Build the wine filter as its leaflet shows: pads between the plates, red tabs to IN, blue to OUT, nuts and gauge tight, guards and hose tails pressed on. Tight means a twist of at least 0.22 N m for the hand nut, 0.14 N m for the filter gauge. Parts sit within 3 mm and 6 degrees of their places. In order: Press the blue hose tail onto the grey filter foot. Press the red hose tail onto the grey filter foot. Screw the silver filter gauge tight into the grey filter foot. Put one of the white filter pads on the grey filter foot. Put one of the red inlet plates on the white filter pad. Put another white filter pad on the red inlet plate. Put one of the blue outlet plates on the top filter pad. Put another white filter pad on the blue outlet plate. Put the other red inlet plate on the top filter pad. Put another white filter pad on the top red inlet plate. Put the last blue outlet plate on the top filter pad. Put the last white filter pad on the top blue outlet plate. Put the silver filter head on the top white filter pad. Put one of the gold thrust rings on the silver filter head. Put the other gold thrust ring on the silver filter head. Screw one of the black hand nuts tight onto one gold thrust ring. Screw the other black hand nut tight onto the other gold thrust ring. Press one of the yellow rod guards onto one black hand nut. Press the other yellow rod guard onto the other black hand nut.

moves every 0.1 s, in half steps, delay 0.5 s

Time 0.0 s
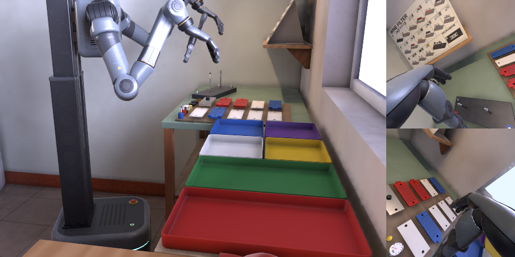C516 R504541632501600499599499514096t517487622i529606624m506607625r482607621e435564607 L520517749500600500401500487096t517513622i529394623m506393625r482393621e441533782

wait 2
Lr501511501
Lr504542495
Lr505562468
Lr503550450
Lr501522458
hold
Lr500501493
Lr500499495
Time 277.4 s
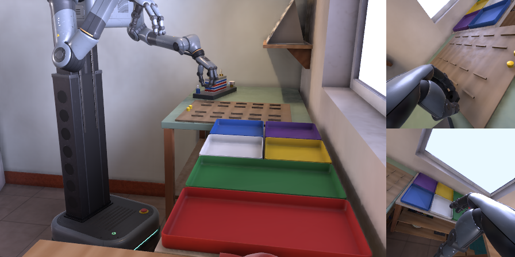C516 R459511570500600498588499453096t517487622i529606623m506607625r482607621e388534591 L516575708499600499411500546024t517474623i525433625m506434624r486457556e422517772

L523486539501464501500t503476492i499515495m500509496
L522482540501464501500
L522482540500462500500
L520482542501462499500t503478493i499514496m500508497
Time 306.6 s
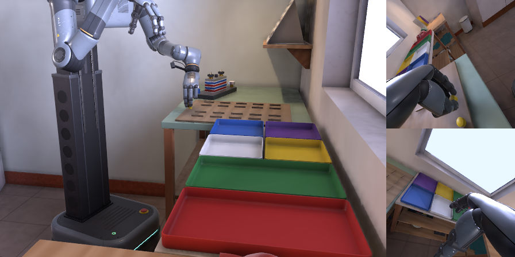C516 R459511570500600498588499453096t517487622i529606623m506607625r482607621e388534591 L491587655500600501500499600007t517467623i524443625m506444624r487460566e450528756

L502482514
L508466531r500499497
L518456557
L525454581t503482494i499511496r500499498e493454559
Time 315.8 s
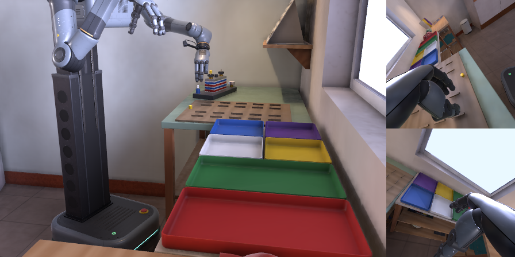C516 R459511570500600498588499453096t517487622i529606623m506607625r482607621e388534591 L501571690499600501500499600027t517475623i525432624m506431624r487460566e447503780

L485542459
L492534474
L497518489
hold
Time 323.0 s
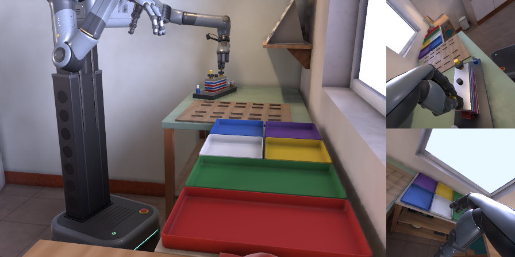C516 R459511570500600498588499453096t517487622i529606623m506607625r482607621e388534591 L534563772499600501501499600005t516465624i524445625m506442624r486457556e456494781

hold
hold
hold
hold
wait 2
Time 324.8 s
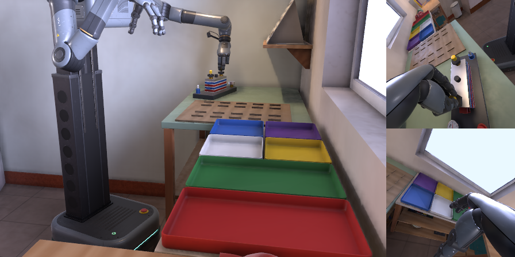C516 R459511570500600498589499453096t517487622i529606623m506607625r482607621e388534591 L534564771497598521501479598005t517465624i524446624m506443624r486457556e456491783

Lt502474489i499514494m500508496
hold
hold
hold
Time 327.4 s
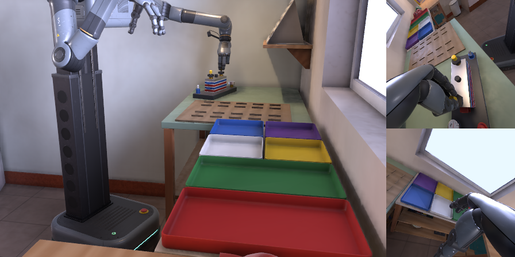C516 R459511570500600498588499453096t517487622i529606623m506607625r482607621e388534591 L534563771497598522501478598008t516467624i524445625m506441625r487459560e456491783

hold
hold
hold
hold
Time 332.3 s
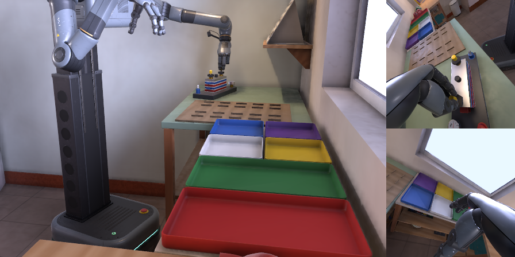C516 R459511570500600498589499453096t517487622i529606623m506607625r482607621e388534591 L534563771497598522501478598008t516467623i524445625m506441625r487458561e456491783

hold
hold
hold
hold
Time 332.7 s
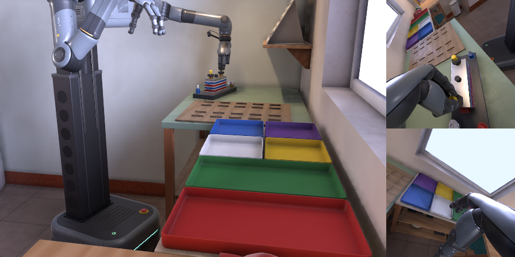C516 R459511570500600498588499453096t517487622i529606623m506607625r482607621e388534591 L534563771497598522501478598008t517468624i524445625m506442625r487458561e456491783

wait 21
Lt500493499r500500501
Lt501487497i500506498m500505498
Lt502481494i499509497m500508497r500500499
L500498500t502479493i499511496m500509496r500500497
L501490499t502477491i499512495m500510495
L501482499t503476491i499512495m500511494r500499497
L500484500t503475490i499513495m500512494
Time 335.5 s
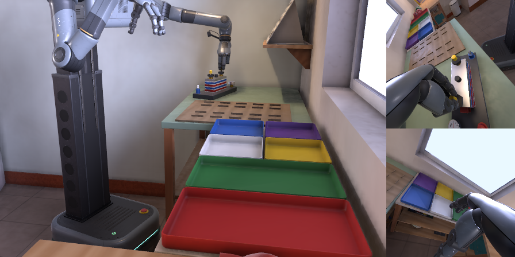C516 R459511570500600498588499453096t517487622i529606623m506607625r482607621e388534591 L534563771497598522501478598008t516467624i524445625m506442625r487458561e456491783

R500500500
Lt504475490
Li499513494
hold
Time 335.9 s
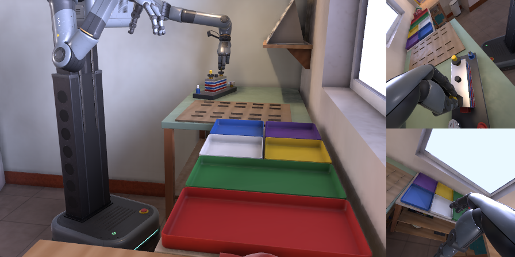C516 R459511570500600498588499453096t517487622i529606623m506607625r482607621e388534591 L535561771497598522501478598005t516465624i524446625m506442625r487458558e455490783

L497500503
L494500506500500503500
hold
L499500501
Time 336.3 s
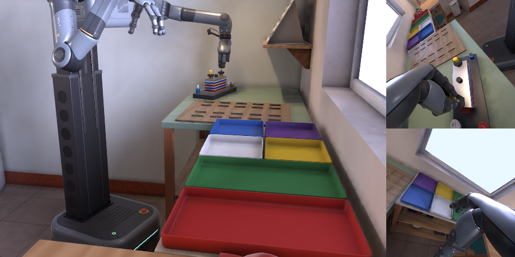C516 R459511570500600498588499453096t517487622i529606623m506607625r482607621e388534591 L535561771497598522501478598005t516465624i524446625m506442625r486457557e455489783

hold
hold
L500502500499500499500
L500506500
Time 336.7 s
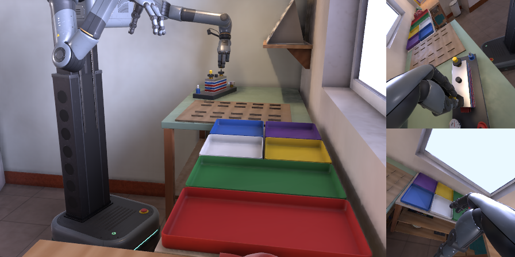C516 R459511570500600498588499453096t517487622i529606623m506607625r482607621e388534591 L534561771496597522501478598005t516465624i524447624m506442625r486457557e455489783

L500508500500500497500
L499510499
L497510500500500500500
L499510501
L499510501
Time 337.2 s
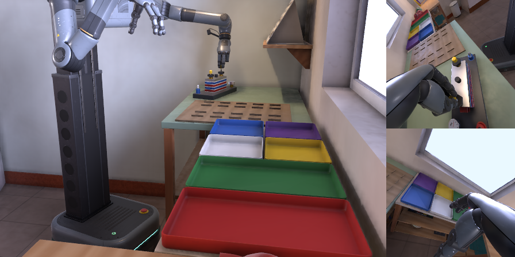C516 R459511570500600498589499453096t517487622i529606623m506607625r482607621e388534591 L534561772497598521501479598005t516465624i524447624m506442625r486457557e455490783

hold
hold
hold
hold
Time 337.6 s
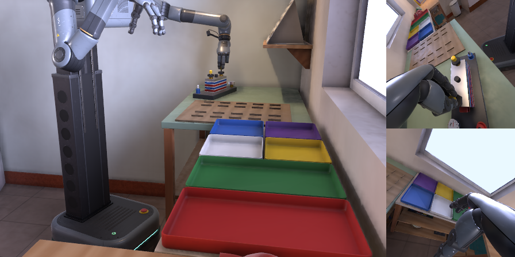C516 R459511570500600498589499453096t517487622i529606623m506607625r482607621e388534591 L534562771498598521501479598005t516465624i524447624m506442624r486457557e455490783

hold
hold
hold
hold
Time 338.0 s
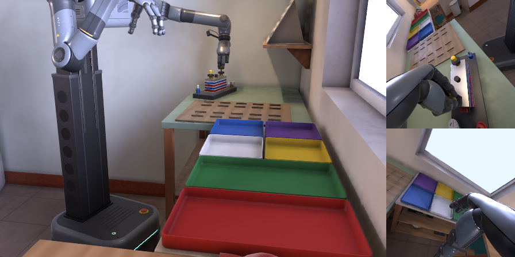C516 R459511570500600498589499453096t517487622i529606623m506607625r482607621e388534591 L534562771498598521501479598005t516466624i524447624m506442624r486457557e455490783

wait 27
L500502500
L500496500e500490503
L497492497
L496490493
L497492494501500501500
hold
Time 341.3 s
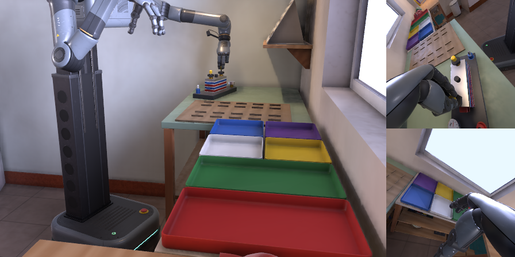C516 R459511570500600498588499453096t517487622i529606623m506607625r482607621e388534591 L534562771498598521501479598005t516466624i524447624m506442624r486457557e455490783

hold
L500502500
hold
hold
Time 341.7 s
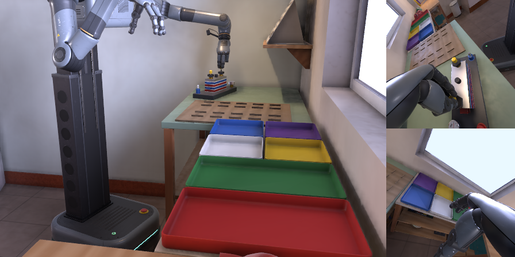C516 R459511570500600498588499453096t517487622i529606623m506607625r482607621e388534591 L533561771497598522501478598005t516465624i524447624m506442624r486457557e454489784

L499498499504500499500
L499498496511500497500t505474489m500511495
L500500494520500495500
L499500493523500495500
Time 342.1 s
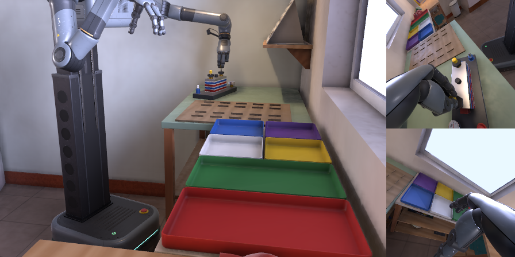C516 R459511570500600498588499453096t517487622i529606623m506607625r482607621e388534591 L533561771497597522501478598005t516465624i524447624m506442624r486457557e455489784

L497500494520500495500
L499500496516500496500
hold
L501500499503500500500
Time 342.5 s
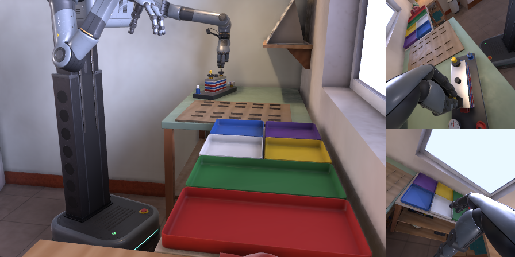C516 R459511570500600498588499453096t517487622i529606623m506607625r482607621e388534591 L533561770498595530501470595004t517465623i524446624m506442625r486457557e454487785

Lt504476490i499514494
hold
L500500500501500499500
L499500499506500494500
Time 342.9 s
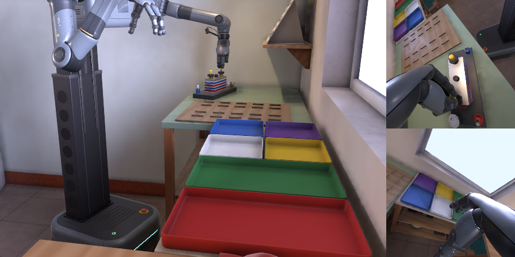C516 R459511570500600498588499453096t517487622i529606623m506607625r482607621e388534591 L533561770501591541500459591004t517465623i524446624m506442625r486457557e453484785

L497500497509500489500
L496500496515500483500
L494502494520500481500
L497502494519500482500
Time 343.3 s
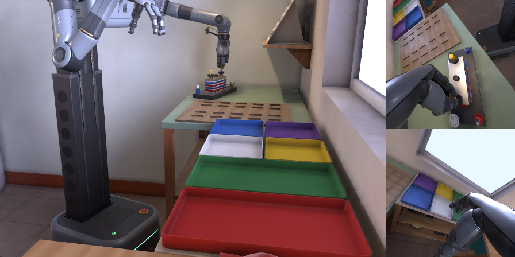C516 R459511570500600498588499453096t517487622i529606623m506607625r482607621e388534591 L533561770501591541500459591004t517465623i524446624m506442625r486457557e453484785

L499504496513500485500e487486507
L500502497
hold
hold
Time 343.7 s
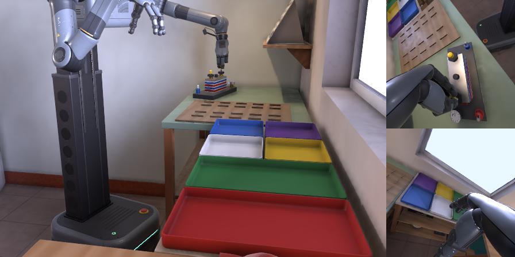C516 R459511570500600498588499453096t517487622i529606623m506607625r482607621e388534591 L533561769510585551494449586004t517465623i524446624m506442625r486457557e449482787

hold
L500492500
L500486500
L500490500497490497500
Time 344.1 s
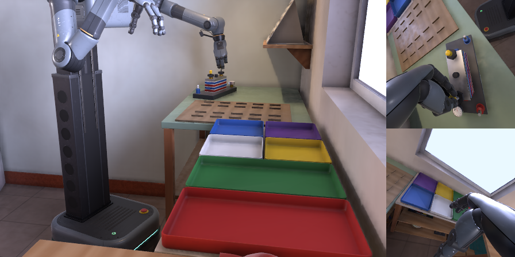C516 R459511570500600498588499453096t517487622i529606623m506607625r482607621e388534590 L533562769516581556491445583004t517465623i524446624m506442625r486457557e447481788

L501496501493480496500
L503498503489472494500
L503500503487468493500
L503500503487466493500
L503498503487464493500
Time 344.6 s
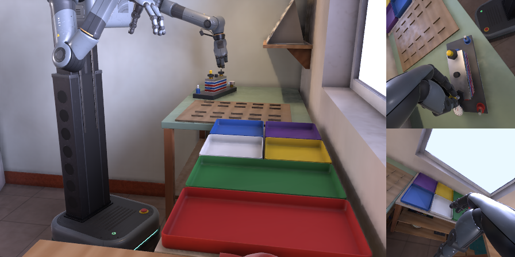C516 R459511570500600498588499453096t517487622i529606623m506607625r482607621e388534590 L533560769515582555488446583004t517465623i524446624m506442625r486457557e447480788

L503500503487464493500
L503500503489464491500t503476491
L503500503489466491500
L500500503486466491500
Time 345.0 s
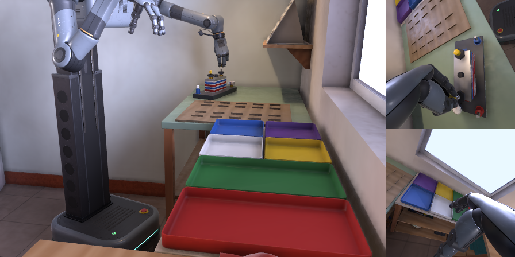C516 R459511570500600498588499453096t517487622i529606623m506607625r482607621e388534590 L534560769508585551470453583004t517465623i524446624m506442625r486457557e443484788

L500500503486466491500
L500500503487464493500
L503500503487464493500
L503500503489466491500
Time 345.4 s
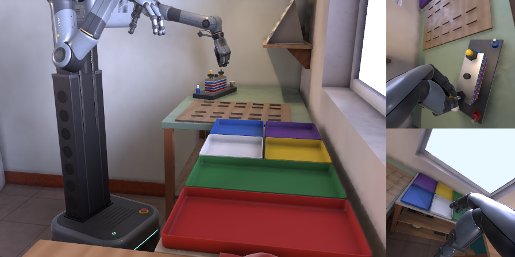C516 R459511570500600498588499453096t517487622i529606623m506607625r482607621e388534590 L534560769500590544445463575005t517465624i524446624m506442625r486457557e439488788

L501500504489466491500
L501500504486464491500
L500500503486464491500
L500500503487466493500
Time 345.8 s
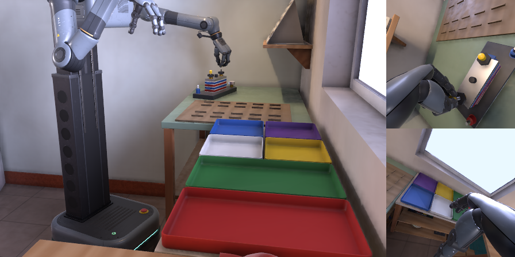C516 R459511570500600498588499453096t517487622i529606623m506607625r482607621e388534590 L535560769495594534425474561005t516465624i524447624m506442625r486457557e434493787

L501500504487466493500
L503502503487466493500
L501502501489466491500
L500500503489464491500
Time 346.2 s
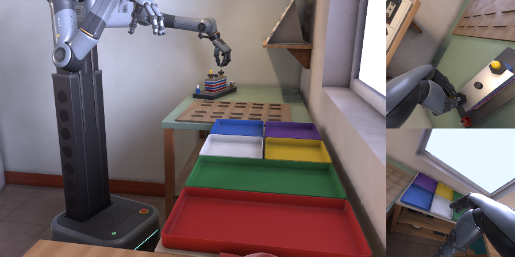C516 R459511570500600498588499453096t517487622i529606623m506607625r482607621e388534590 L536560770493597523410484541005t516465624i524447624m506442625r486457557e429499785

L498500504487464493500
L500502503487468493500
L500502503490474493500
L500502503493480496500
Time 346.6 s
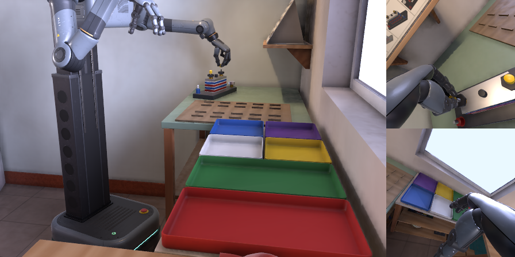C516 R459511570500600498588499453096t517487622i529606623m506607625r482607621e388534590 L536560770494599512402492518005t516465624i524447624m506442625r486457557e426505781

L501506501
L501508501
hold
L499502499500500500500
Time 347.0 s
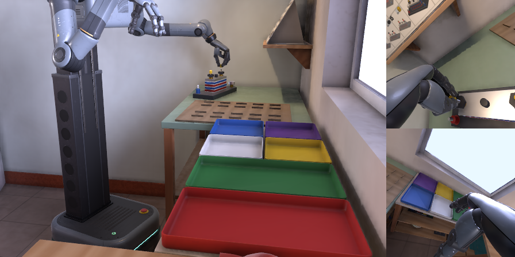C516 R459511570500600498588499453096t517487622i529606623m506607625r482607621e388534590 L537560771499600501400499491005t516465624i524447624m506442625r486457557e422512776

L499500499
hold
hold
L500502500
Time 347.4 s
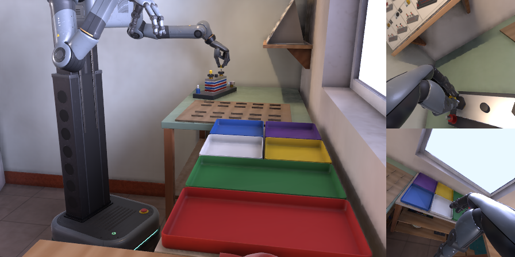C516 R459511570500600498588499453096t517487622i529606623m506607625r482607621e388534590 L537561771500600500401499487005t516465624i524447624m506442625r486457557e422513775

L501504499
L501506499
hold
L500504500
L500506500
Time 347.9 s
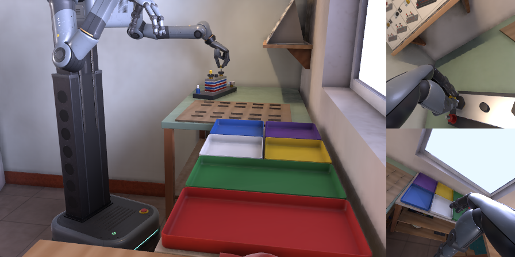C516 R459511570500600498588499453096t517487622i529606623m506607625r482607621e388534590 L537561771500600500401500487005t516465624i524447624m506442625r486457557e422514775

L499508499
L499506499
L500504500
hold
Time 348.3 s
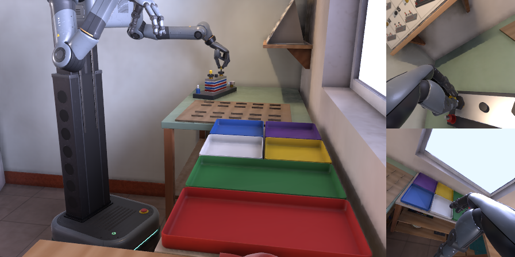C516 R459511570500600498588499453096t517487622i529606623m506607625r482607621e388534590 L537562771500600500401499487004t516465624i524447624m506442625r486457557e422514775

hold
hold
hold
L499502501t504471487i499516492m500513493
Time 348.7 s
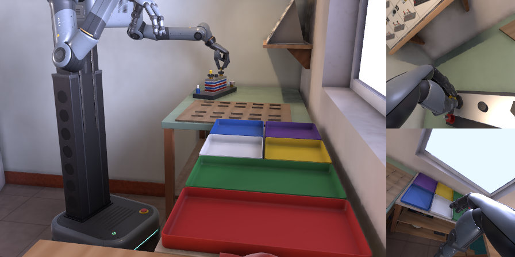C516 R459511570500600498588499453096t517487622i529606623m506607625r482607621e388534590 L537563771500600500401499487004t516465624i524447624m506442625r486457557e422514774

L499506501t504470486m500514493
L500510500
L500512500
L500514500
L500516500
hold
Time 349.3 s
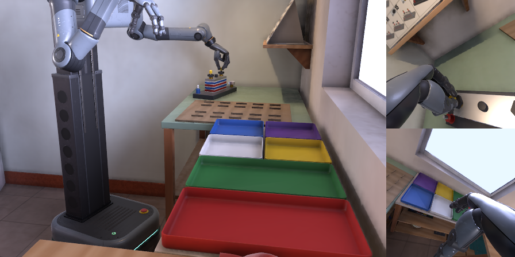C516 R459511570500600498588499453096t517487622i529606623m506607625r482607621e388534590 L537564771500600500401500487004t516465624i524448624m506442624r486457557e422515774

L499516501
hold
hold
hold
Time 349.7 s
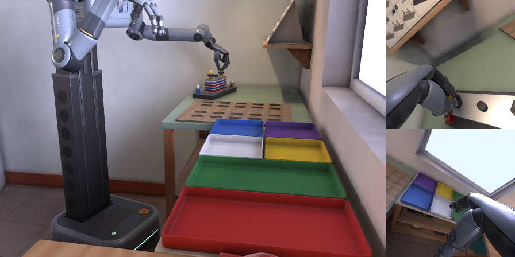C516 R459511570501600498588499453096t517487622i529606623m506607625r482607621e388534591 L537564771500600500401500487004t516465623i524448623m506442624r486457557e422515774

hold
L500508500t504477491i499511495m500510496r500499499
L500502500t503483495i499508497m500507498
L501498501t503487496i500506498m500505498
L500498500t503489497i500504498m500504498
L500494500t502491498i500503499m500503499
L500492500t501492498i500503499
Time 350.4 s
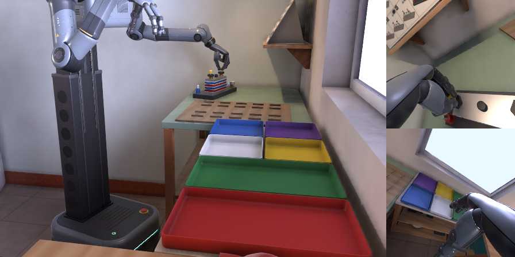C516 R459511570501600498588499453096t517487622i529606623m506607625r482607621e388534591 L537564771500600500401500487004t516465623i524448624m506442624r486457557e422515774

L500492500t501493498i500503499m500503499r500501501
Lt501494498i500503499
Li500502499m500503499r500501502
hold
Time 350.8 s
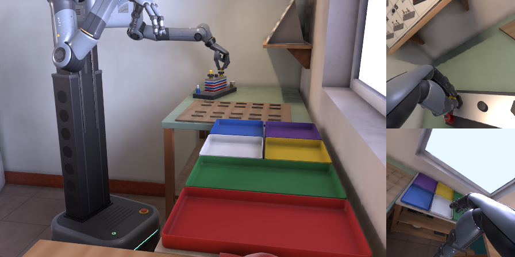C516 R459511570500600498588499453096t517487622i529606623m506607625r482607621e388534590 L537564771499600500401499487006t517466624i524446624m506441624r486457556e422515774

Lt500496499m500502499
Lt500499500i500501500m500501500r500500499
L501494499t500501500i500499500m500499500
Lt500501500
L499496499t500502500i500498500m500498500
L497486500t500502500i500497500m500497500
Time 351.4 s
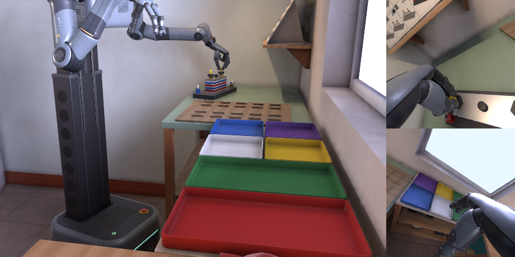C516 R459511570500600498588499453096t517487622i529606623m506607625r482607621e388534590 L537564771499600499401499487007t517467624i524446624m506441625r487458558e422514774

L494472500t500506499i501490500m500493499r500501503
L480464500t500509499i501486500m500490499r500501505
L465462501t500499500i500496500m500500499r500501505
L460468502t500502500i500496500m500498500r500501506
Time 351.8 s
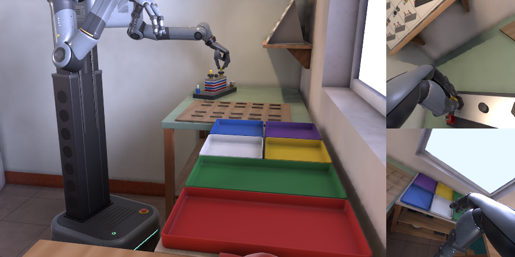C516 R459511570500600498588499453096t517487622i529606623m506607625r482607621e388534590 L537562771500600500401500487009t517468624i524445624m506440625r487458557e422514775

L467476501t500502500i500496500m500497500
L477486499t500510500i501490500m500490500r500500503
L484492501t500502500i500498500m500498500
L486492502t500505500i500495500m500496500r500500501
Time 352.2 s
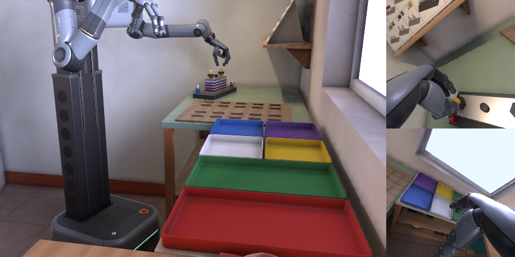C516 R460511570500600498588499453096t517487622i529606623m506607625r482607621e388534590 L533555771500600500401500487026t516475623i525433624m506432624r487459562e418512776

L486488502t500502500i500498500
L486488502t500508500i501492500m500492500
L484490501t500502500i500498500m500498500e484488504
L483486500t500506500i501494500m500494500
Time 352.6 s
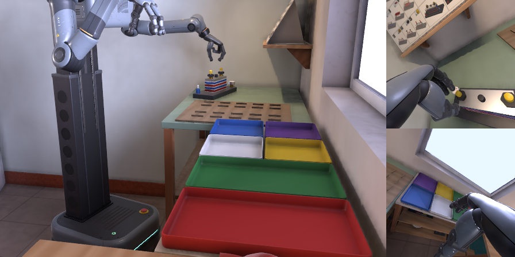C516 R459511570500600498589499453096t517487622i529606623m506607625r482607621e388534590 L528552771500600500401500487036t516480624i526427625m506427624r487459566e413510776

L483484502t500510500i501491500m500491500
L489490503t500515500i501486500m500485500
Lt500517500i501486500m500484500
Lt501517499i502484500m500483500
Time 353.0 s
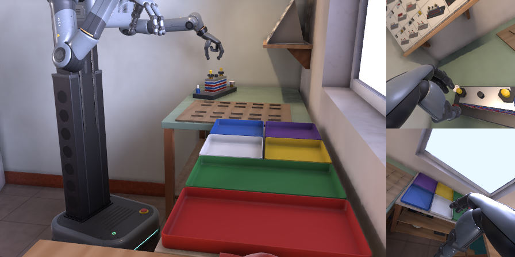C516 R459511570500600498588499453096t517487622i529606623m506607625r482607621e388534590 L525550771500600500401500487045t516484624i526422625m506422624r487460566e410508777

Lt501514498i501486499m500486500
L500500500
Lt500503499
hold
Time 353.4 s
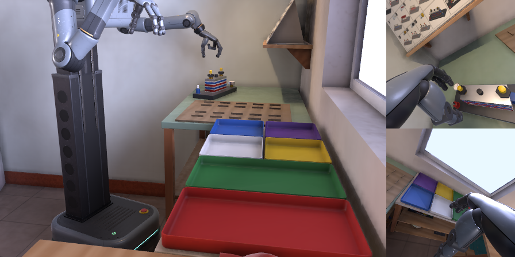C516 R459511570500600498589499453096t517487622i529606623m506607625r482607621e388534591 L522547772500600500401500487070t516496624i527410625m506410624r487460567e407507777

hold
hold
hold
hold
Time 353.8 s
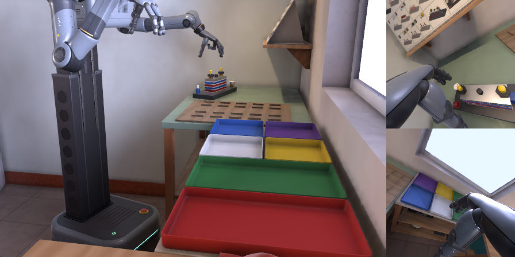C516 R459511570500600498588499453096t517487622i529606623m506607625r482607621e388534591 L522547772500600500401499487096t517512622i529395624m506394625r487460567e407507777

hold
hold
hold
hold
